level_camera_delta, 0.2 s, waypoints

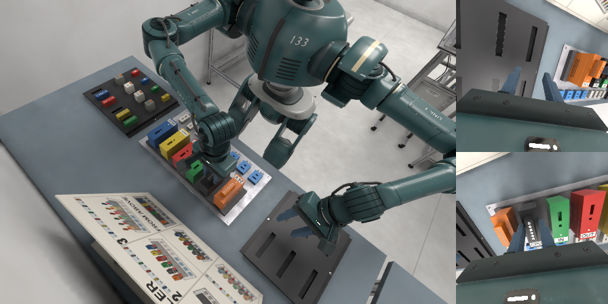R 22 591 299, 0 100 -1, -74 1 67, 28. L 231 604 171, -42 91 3, -70 -34 63, 46. Base. Camera 668, 10 84 54, 99 -11 0

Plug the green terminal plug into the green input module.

R501500500500500500500 L500501500 B500500500
